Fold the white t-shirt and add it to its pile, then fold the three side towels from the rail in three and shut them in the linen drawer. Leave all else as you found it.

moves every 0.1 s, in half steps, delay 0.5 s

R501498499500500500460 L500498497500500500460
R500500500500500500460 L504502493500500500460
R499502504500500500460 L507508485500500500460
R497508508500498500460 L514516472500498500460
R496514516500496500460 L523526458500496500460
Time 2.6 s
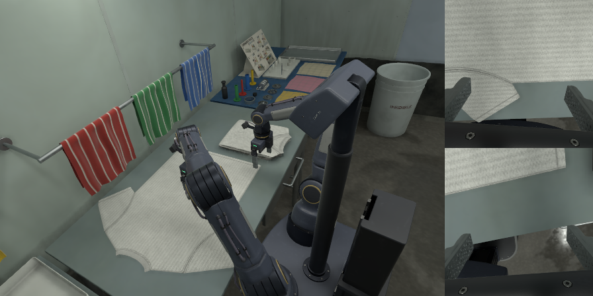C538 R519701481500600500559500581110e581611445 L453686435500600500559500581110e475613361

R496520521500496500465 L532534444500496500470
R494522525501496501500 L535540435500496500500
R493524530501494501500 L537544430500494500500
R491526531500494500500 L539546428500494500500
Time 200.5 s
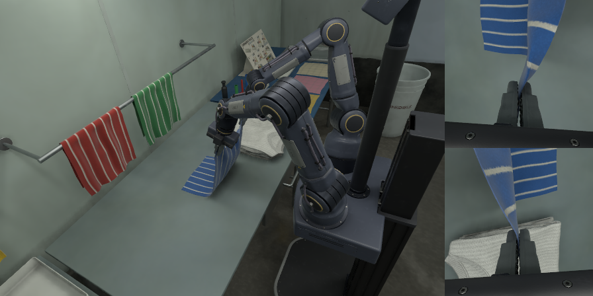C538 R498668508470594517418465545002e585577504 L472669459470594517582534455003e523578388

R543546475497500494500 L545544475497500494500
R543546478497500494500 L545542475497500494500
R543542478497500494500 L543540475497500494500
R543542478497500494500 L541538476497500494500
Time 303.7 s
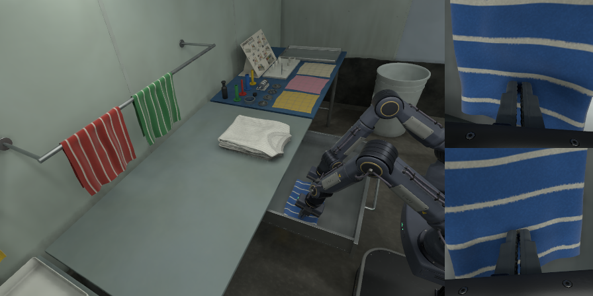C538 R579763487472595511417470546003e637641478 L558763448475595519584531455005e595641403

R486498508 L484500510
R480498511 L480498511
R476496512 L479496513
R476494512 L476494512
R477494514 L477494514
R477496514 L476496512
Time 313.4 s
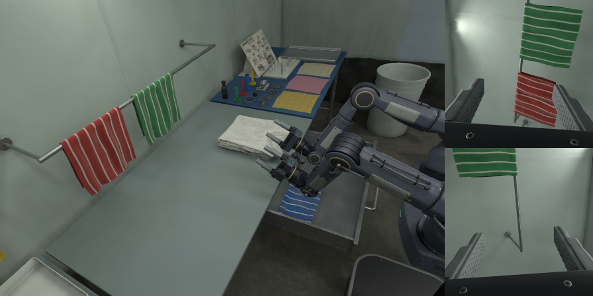C538 R528675506421458544537409479080e616632482 L512676461421457545463590521080e571631401

B534556494
B530549495
B526543496
B522536496
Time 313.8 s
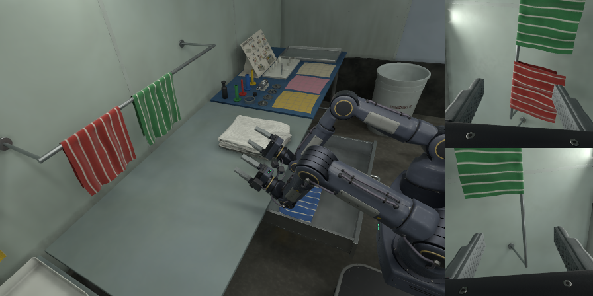C538 R506675495422457546536409478080e594632470 L489676450422457546463590522080e547631390

B516527497
R506498503 B511519498
B505508499
B506502498
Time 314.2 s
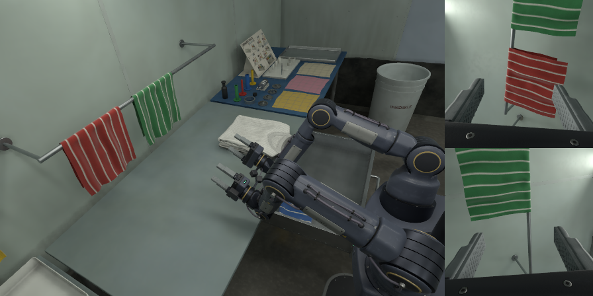C538 R485675485423457547536410477080e572632458 L467676441423457548464590523080e524631379

B514501495
B525502492
B536503488
B545504485
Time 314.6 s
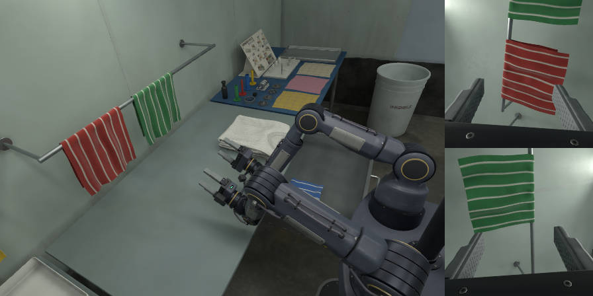C538 R475675481423457547536409477080e560632452 L456676436423457548464590523080e511630374

B554504482
B559504480
B562505479
B564505478
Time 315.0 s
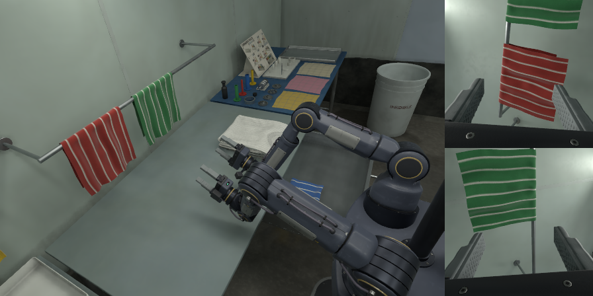C538 R471675487424457549536410477080e556632455 L452676442424457550464591523080e506631377

B563505478
B560505479
B556505481
B548504484
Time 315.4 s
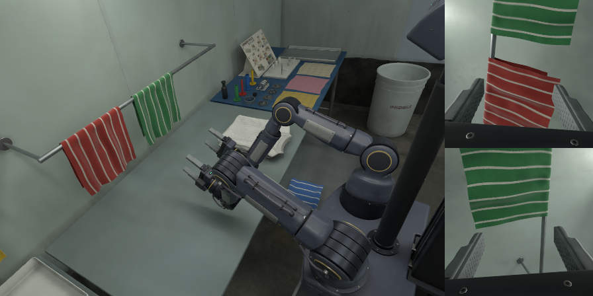C538 R458676505426458553534409475080e542632468 L436676462427458553466591525080e488631392

B539503487
B530502490
B518502494
hold
